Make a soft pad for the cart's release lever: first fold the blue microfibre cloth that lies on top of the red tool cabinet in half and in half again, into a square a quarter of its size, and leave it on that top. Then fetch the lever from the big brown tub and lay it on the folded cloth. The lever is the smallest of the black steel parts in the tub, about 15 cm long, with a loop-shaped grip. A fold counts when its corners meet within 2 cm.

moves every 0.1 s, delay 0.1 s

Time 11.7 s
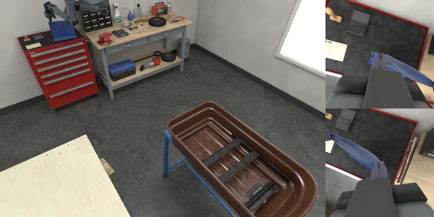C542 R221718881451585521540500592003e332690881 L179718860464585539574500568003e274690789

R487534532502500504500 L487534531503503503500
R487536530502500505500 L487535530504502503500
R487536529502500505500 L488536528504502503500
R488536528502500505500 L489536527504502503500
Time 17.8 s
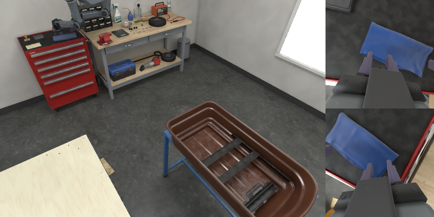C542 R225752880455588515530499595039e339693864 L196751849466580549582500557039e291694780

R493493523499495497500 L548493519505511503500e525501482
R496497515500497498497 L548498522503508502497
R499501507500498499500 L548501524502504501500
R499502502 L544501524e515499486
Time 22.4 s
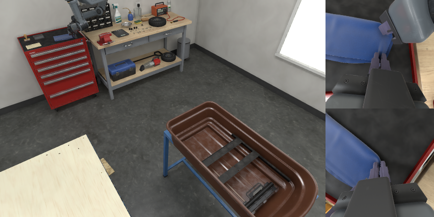C542 R218767890457590510523500597008e326690867 L228766869470575559589500545008e302694773

L501504500
hold
L502503500
hold
R503505499
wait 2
R503500498 L501499500
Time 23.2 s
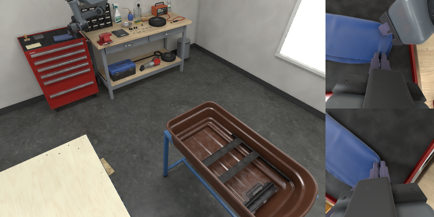C542 R218767889457590510523500597008e327690867 L228766869470575559589500545008e302694773

R503493498500498499500 L502492500
R502483499500497500500 L502482500
R501474501500497500495 L500473502500501500500
R502468503 L501465504
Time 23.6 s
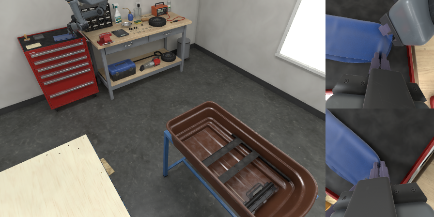C542 R219763889457590509520500598007e329690867 L229762869471575559589500545008e303694773

R504464505500499500500 L503460505499501500500
R507462506 L505456507500502500500
R507461507500501500500 L505454508500503500500
R506460507500502500500 L505453508500503500500
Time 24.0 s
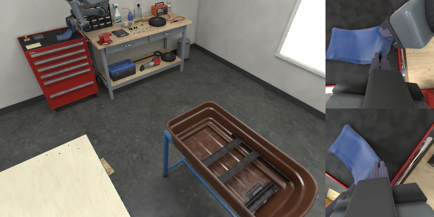C542 R221747891457590508518500598004e333692867 L230744871472575559590500543008e306694772

R507461508500502499500 L504453509500502500500e501499508
R507461508500502499500 L505453509500502500500e497500508
R507460508500502500500 L505453508500503500500e487502504
R507461507 L504454507500503500500e484501505
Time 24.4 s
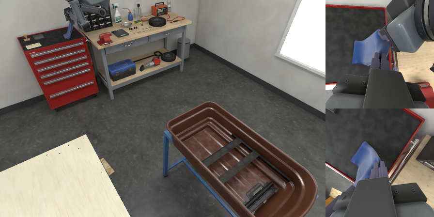C542 R224731894458590509521500598004e335692869 L232726875474575560592500540008e305694774

R506464507500502500500 L504457507500503500500e489499511
R504473506 L504467506e494499512
R503483504 L502479504500501500500e497499509
R501492501 L501490501
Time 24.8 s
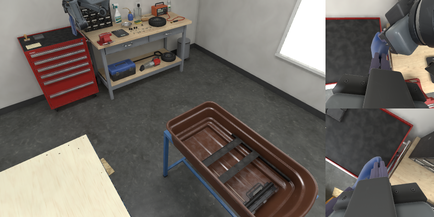C542 R227714897458590510523500597004e334692872 L234705878476575561593500536008e300694777

R500498501
L500500500
hold
R499501500 L500501500
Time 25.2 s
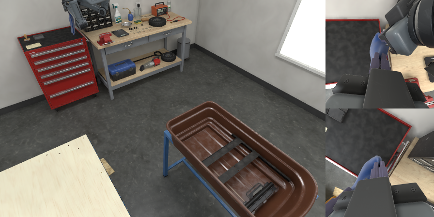C542 R228711897458590510523500597004e334692872 L234702878477575561593500536008e299693779

R496506498 L497506498
R492512495500499500500 L493512494500499500500e502501496
R485518490500497500500 L486518489500497500500e503501494
R477521483501495501500 L478521482500495500500e506500495
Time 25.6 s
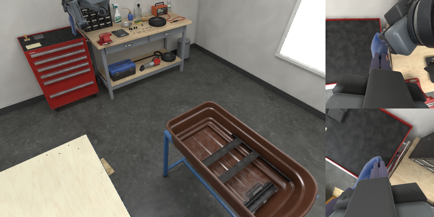C542 R226713897458590510523500597004e333692872 L233704878477575561593500536008e300694778

R471520478501494501500 L472520477501493500500e506500495
R467517473500494500500 L467517473500491500500e502501495
R466516472500494500500 L465516471500490500500
R467517473500494501500e477489501 L466519471500490500500
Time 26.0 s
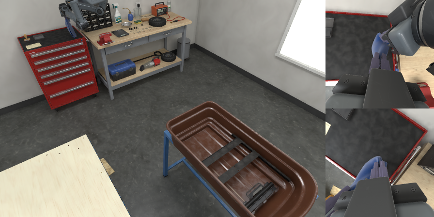C542 R214723886457590506515500599004e325689870 L221714868470575559589500545008e302694776

R469521473500494501500e477488507 L469524472500490500500
R469523475500494500500e475486506 L469526473500490501500
R471523476500494501500e474484503 L471527474500491501500
R473523477500495502500e475483502 L474528476501492501500
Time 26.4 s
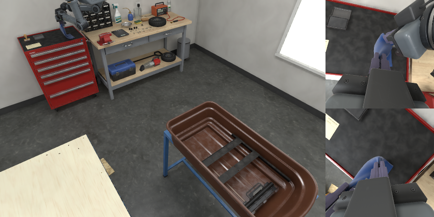C542 R200732874457590503506500600004e314683871 L207724855462575554581500558008e301694774

R476523480500496503500e476483500 L478530478502493502500
R478523481500496504500e476482500 L482532480502494502500
R482521484500497504500e478481500 L487530483502495502500
R488518490499498503500e482483500 L493527489502496502500
